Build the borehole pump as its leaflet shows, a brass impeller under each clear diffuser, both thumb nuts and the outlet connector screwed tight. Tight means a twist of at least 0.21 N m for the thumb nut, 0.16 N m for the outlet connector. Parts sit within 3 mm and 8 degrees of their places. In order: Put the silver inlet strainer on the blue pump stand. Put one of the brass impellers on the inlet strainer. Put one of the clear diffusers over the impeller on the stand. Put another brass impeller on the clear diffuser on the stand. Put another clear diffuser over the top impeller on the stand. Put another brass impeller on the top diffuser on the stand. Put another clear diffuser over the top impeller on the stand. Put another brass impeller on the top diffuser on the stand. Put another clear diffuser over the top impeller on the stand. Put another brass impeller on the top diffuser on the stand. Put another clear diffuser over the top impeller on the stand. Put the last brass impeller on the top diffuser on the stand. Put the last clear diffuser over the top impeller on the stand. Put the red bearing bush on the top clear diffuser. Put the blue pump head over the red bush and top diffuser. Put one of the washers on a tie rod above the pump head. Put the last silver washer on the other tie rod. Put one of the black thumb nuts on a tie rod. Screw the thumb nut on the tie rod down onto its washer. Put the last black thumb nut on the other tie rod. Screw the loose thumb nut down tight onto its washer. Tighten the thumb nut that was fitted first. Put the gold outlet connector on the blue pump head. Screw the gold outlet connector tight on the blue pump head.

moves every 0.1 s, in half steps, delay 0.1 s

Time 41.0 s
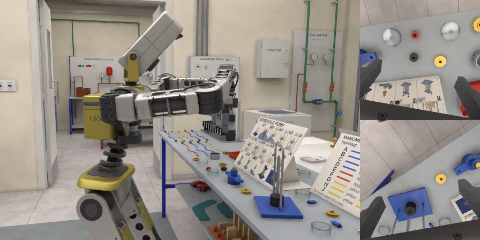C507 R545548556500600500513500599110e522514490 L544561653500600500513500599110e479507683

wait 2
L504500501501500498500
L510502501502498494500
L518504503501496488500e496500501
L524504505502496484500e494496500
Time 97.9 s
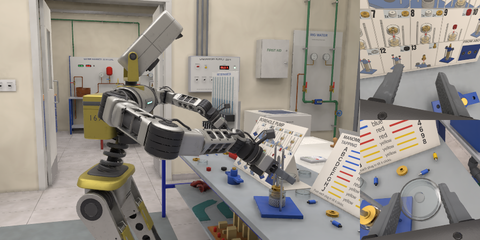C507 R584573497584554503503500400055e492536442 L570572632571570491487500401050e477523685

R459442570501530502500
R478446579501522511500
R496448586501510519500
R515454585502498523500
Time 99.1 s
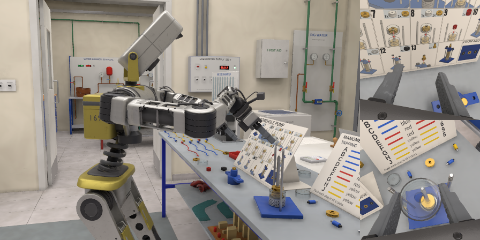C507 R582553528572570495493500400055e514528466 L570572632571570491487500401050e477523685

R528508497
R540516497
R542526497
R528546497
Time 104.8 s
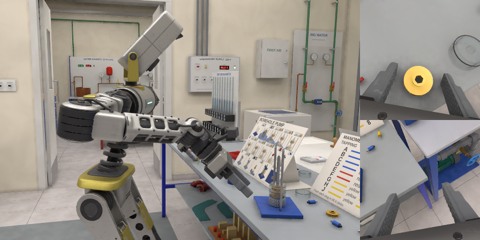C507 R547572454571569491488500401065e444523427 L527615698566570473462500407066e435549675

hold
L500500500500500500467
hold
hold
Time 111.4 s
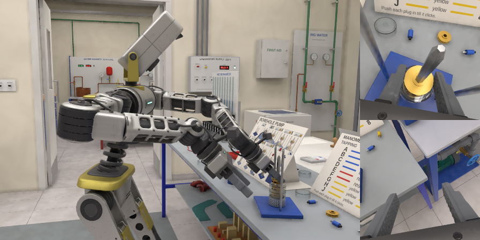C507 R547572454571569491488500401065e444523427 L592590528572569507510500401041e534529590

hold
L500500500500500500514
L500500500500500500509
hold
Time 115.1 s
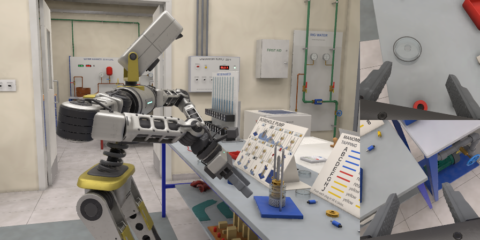C507 R547572454571569492488500401065e443523427 L535602664511570571599500484082e495526679

L486508542500488500500
L494504521502494501500
hold
hold
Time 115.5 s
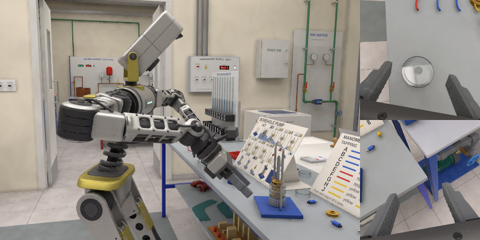C507 R547572454571569491488500401065e443523427 L532604673506569572600500492082e492526680

L500504508
L501512517
L502522523
L502532523
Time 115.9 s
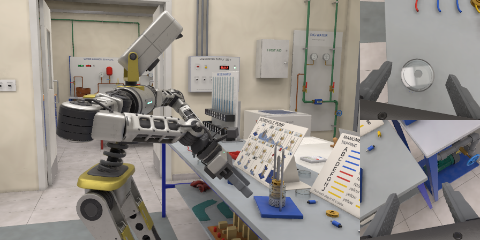C507 R547572454571569491488500401065e443523427 L532606675506569572600500492082e491526680

L502534515e501516498
L500532506
L499522502
L501512498
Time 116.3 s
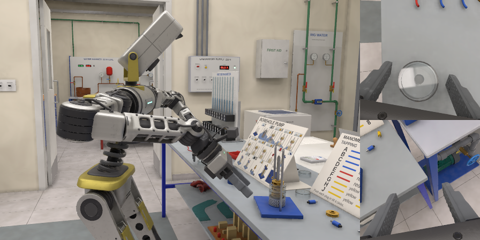C507 R547572454571569491488500401065e443523427 L533613678505569572600500492082e492529680

hold
L500502500
L500500500498500499467
hold
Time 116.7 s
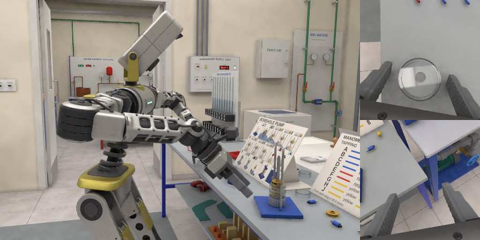C507 R547572454571569491488500401065e443523427 L533614678506569572600500492077e492529680

hold
hold
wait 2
L500486500
L502472499
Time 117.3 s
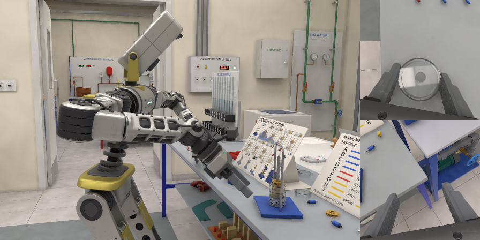C507 R547572454571569491488500401065e443523427 L533613678506570571600500492057e492529680

L506456485502504501500
L511448468502510501500
L521452441500518500500
L529460419500524500500
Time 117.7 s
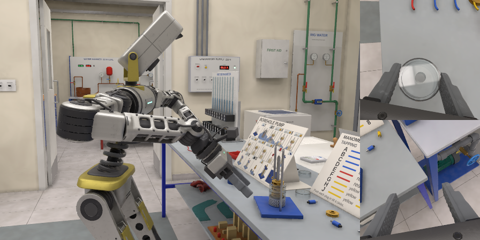C507 R547572454571569491488500401065e443523427 L534604673510570571599500487057e491527680

L536464404500528500500
L537466400500530500500e566496465
L536466402500532500500
L536464402500530500500
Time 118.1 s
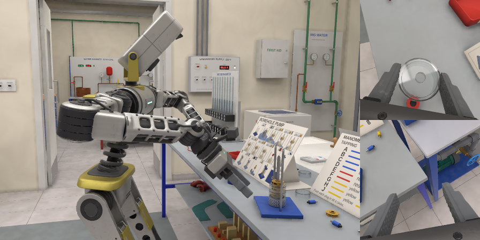C507 R547572454571570491488500401065e443523427 L542596652525570567594500465057e504527674

L537464400500530500500
L537466400500530500500
L535466400500530500500e560490444
L535466400500530500500e559478440
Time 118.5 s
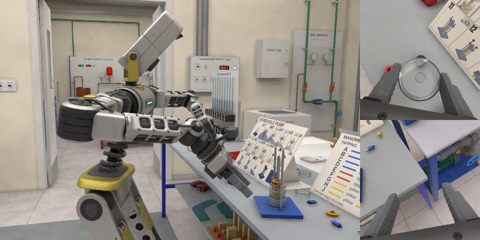C507 R547572454571569491488500401065e443523427 L550588630539570560583500445057e518526662

Re500502500 L535464400500530500500e555464432
L535466400500532500500e548462433
L535464400500532500500e542456427
L535464400500530500500e535456427
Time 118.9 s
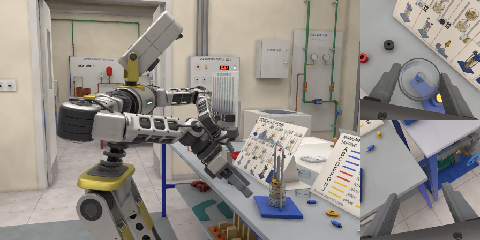C507 R547572454571569491488500401065e443523427 L558580608552569549568500427057e529517647

L533464399498530499500e527468435
L533466397498530499500e522476438
L533466397498532499500
L533464397500532500500
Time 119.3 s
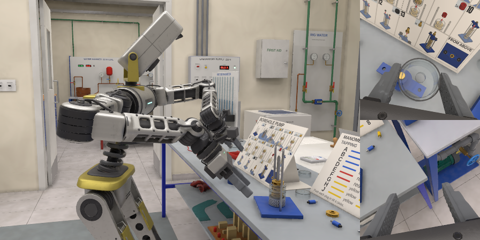C507 R547572454571570491488500401065e443523427 L565573586562570536550500413057e534511633

L533464399500530500500
L533464399500530500500
L531464397498532499500
L531464397498532499500e503482447
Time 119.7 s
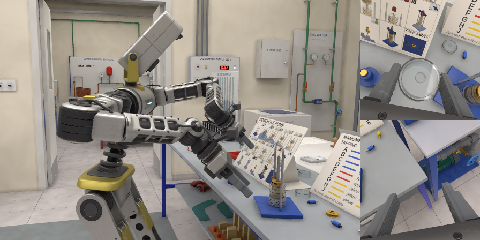C507 R547572454571569491488500401065e443523427 L572565563568570521529501404057e536508620

L531464397499532498500e503492447
L531464399499530498500e502500449
L529468404500528500500
L527472414500526500500
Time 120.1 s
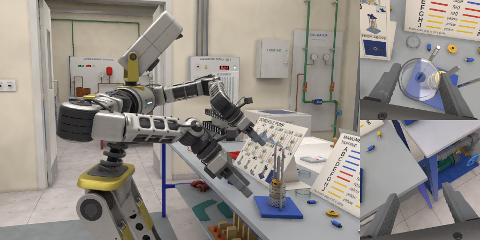C507 R547572454571569491488500401065e443523427 L579557541572570505506500400057e536507608

L519478439498520499500
L512486464498512499500
L507494483498506499500
hold
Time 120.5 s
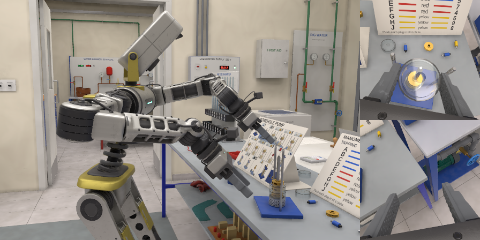C507 R547572454571569491488500401065e443523427 L582553529572570495494500400057e536507603

hold
hold
hold
L513502499
L525506499
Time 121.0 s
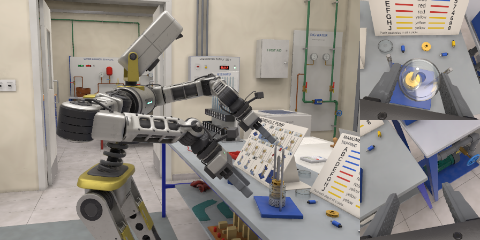C507 R547572454571569491488500401065e443523427 L583553528572570495493500400057e536507603

L536512498
L540520497
L530540498
L513558499
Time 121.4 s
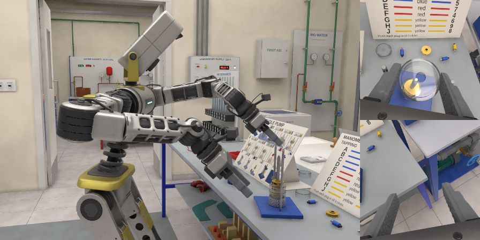C507 R547572454571569491488500401065e443523427 L591557528571570495493500400057e536511601

L504560501
L500552500
L498540499
L498532499
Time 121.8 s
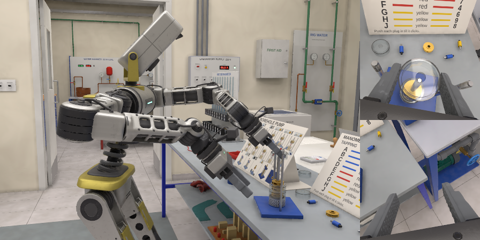C507 R547572454571569491488500401065e443523427 L591569528572570495493500400057e537517600

L500536500
L500548500
L500560500e499526489
L500564500
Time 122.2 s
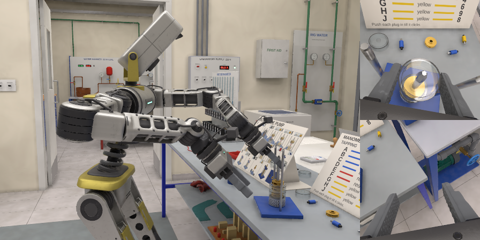C507 R547572454571569491488500401065e443523427 L591578528572570495493500400057e537522599

L500556500
L500544500
L500528500
L500514500
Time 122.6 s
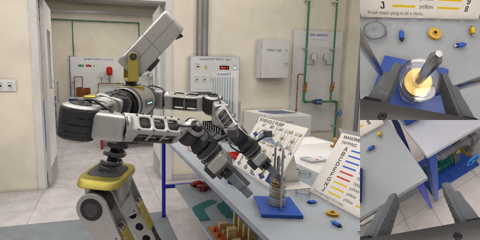C507 R547572454571569491488500401065e443523427 L591590528572570495493500400057e536528597

L500508500
hold
hold
L500500500500500500514
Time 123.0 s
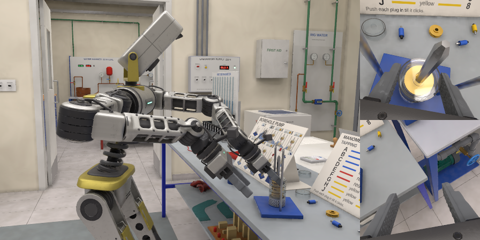C507 R547572454571569491488500401065e443523427 L592591528572570495493500400057e536528597

L500500500500500500509
hold
hold
L498498501
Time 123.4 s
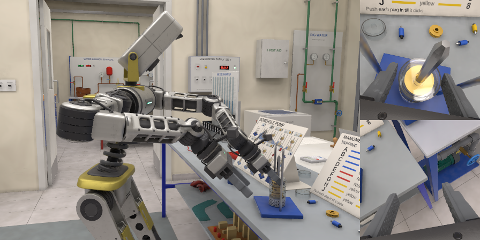C507 R547572454571569491488500401065e443523427 L592591528572570495493500400066e536528597

L487498502
L472494503
L449490502
L431488508
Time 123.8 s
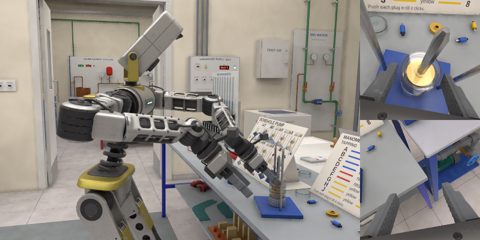C507 R547572454571569491488500401065e443523427 L585590528572569495493500400066e537527599

L436490521500498500500
L454494537500494500500e504486528
L477500566500490500500e505486547
L491504591502488501500e504492566
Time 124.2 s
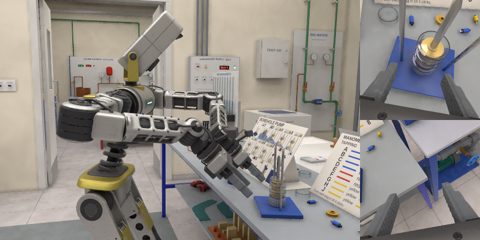C507 R547572454571569492488500401065e443523427 L575588537572569497497499400066e538525606

L500506604502486501500e501494577
L500506608500486500500e496494580
L500506610500486500500e490494585
L500506610500486500500e486490585
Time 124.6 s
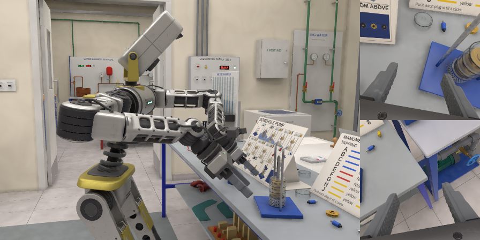C507 R547572454571570492488500401065e443523427 L574589560572569505507499400066e537523624

L500508610500486500500
L500508610502484501500
L500506610502484501500
L500506610500486500500e461494580
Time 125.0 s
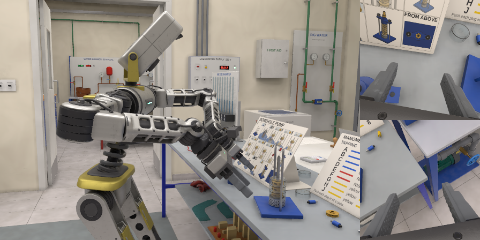C507 R547572454571569492488500401065e443523427 L574591584571569513518500402066e531522643

L500506610500486500500e457488577
L499506608500486500500
L499506608502486501500
L500508610502484501500
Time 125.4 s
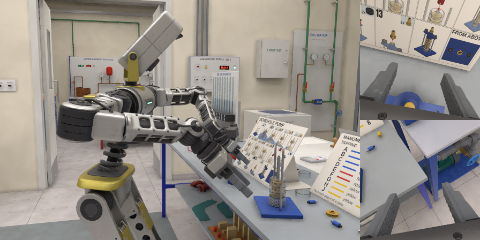C507 R547572454571569491488500401065e443523427 L574592608569569520528500404066e520521660

L500506610500486500500e436498563
L498506610500486500500e436494557
L499506608500486500500e433506554
L498506610500486500500e429514551
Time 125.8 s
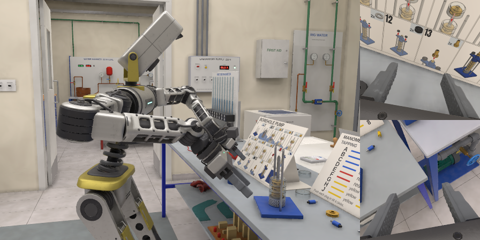C507 R547572454571569492488500401065e443523427 L574594632567569527538500408066e506522673

L497506612500484500500e428512540
L500504610500484500500e437506532
L499506608502486501500
L498506610502486501500
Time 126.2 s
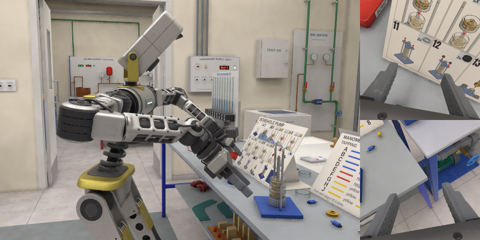C507 R547572454571569491488500401065e443523427 L573595656563569535548500412066e491523680

L498506610500486500500
L498506610500486500500
L498506610500486500500
L499506608500486500500
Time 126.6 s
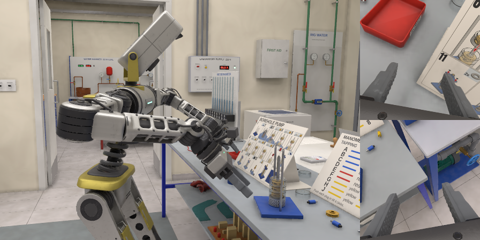C507 R547572454571569491488500401065e443523427 L573596681559570541557500418066e482524683

L499508608500486500500
L499510608500486500500
L499510608500486500500
L497514607500486500500
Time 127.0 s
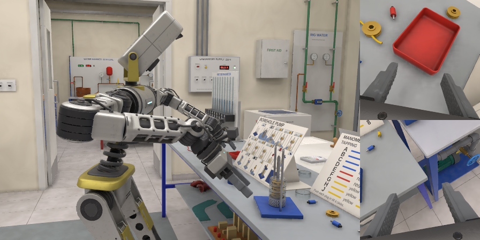C507 R547572454571569491488500401065e443523427 L573598704554570547566500425066e480525684

L497518607502486499500
L497520605502486499500
L497520599500486500500
L498520587500488500500
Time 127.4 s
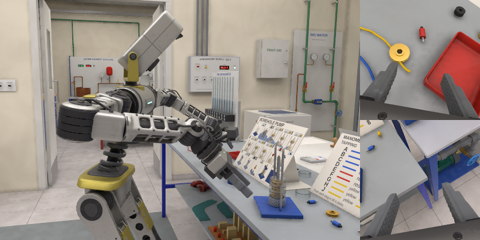C507 R547572454571569491488500401065e443523427 L572603728549569553573500432066e486526682

L499514562500492500500
L500508537500494500500
L499504518
hold
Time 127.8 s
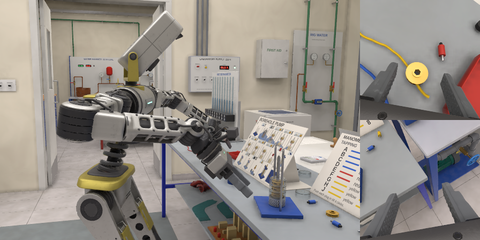C507 R547572454571569491488500401065e443523427 L572605737547569555576500436066e491528680

hold
hold
hold
L505508504
L510516509500502500500
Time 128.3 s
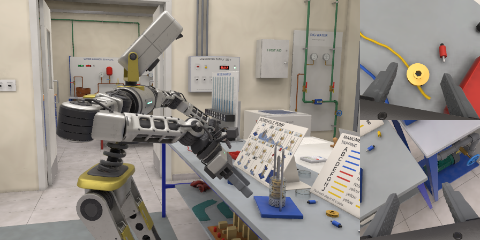C507 R547572454571569491488500401065e443523427 L572605738547569555577500436066e492529680

L515526513499504502500
L516532517
L513532512502502501500
L505528505
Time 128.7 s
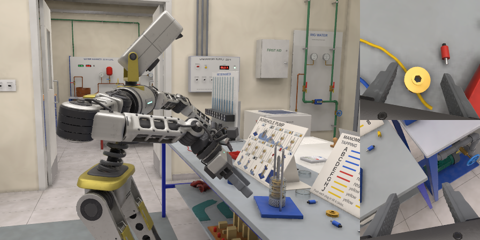C507 R547572454571570491488500401065e443523427 L575612741547570554575501434066e500535675

L501518502
L500510500
L500506500
hold
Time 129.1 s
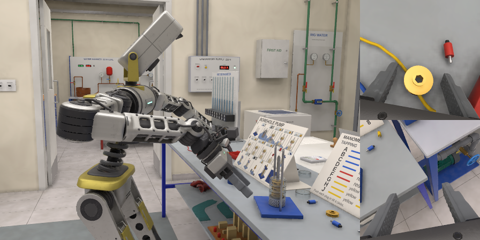C507 R547572454571569491488500401065e443523427 L575615741547569554575501434066e501537674

hold
L500500500500500500467
hold
hold
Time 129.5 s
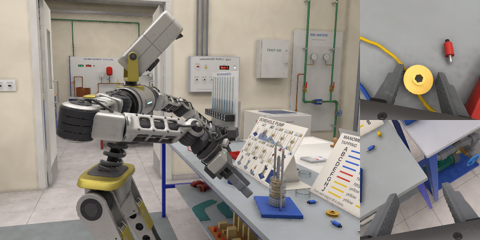C507 R547572454571569491488500401065e443523427 L575615741547569554575501434041e501538674

hold
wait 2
L499486502500500500490
L499472498
L498456485
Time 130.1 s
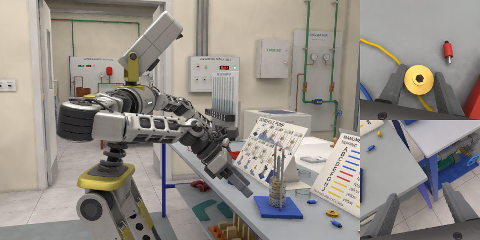C507 R547572454571569491488500401065e443523427 L575612741547570554575501434041e500535675

L499450466498504499500
L499458437498506499500
L500468413500508500500
L502472399501510498500
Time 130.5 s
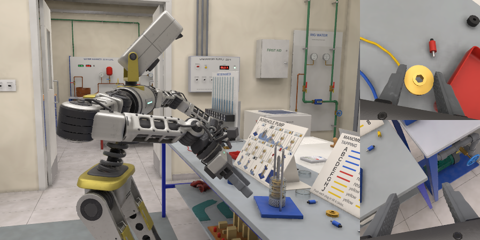C507 R547572454571569491488500401065e443523427 L575603728549570552572500431041e489527681

L501472394501512498500
L499474394500512500500
L499476394499512502500
L500476392499510502500
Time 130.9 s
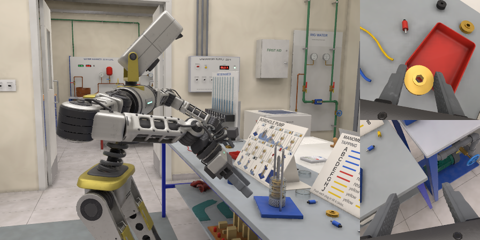C507 R547572454571569491488500401065e443523427 L575597705554569548566500425041e482525684

L500476392500510500500
L500478392500512500500
L499478394498512501500
L501476394498510501500
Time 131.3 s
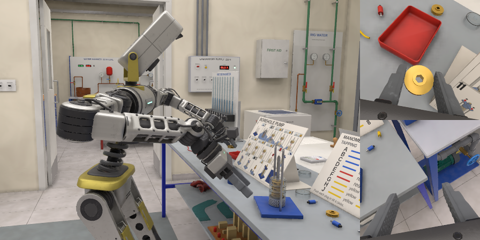C507 R547572454571569491488500401065e443523427 L574591682558569543560500420041e482524684

L501476394500510500500
L499476394500510500500
L499476394500512500500
L499476394500512500500e551494483
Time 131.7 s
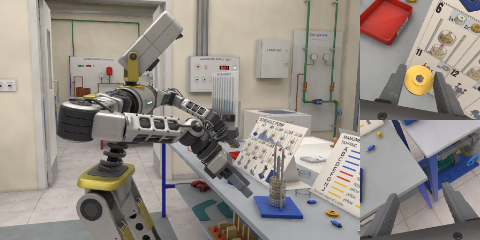C507 R547572454571569491488500401065e443523427 L574586658561569538553500415041e489525681

L499476394500510500500e557490477
L499474394500510500500e563492470
L499476394499510502500
L499474394499510502500
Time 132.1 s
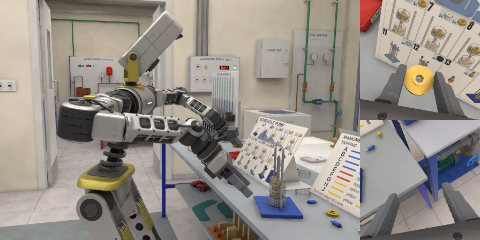C507 R547572454571569491488500401065e443523427 L574580635564569534547500412041e502523675

L499474394500512500500
L499476394500512500500
L499476394500510500500e567488438
L499474394500510500500e565486433
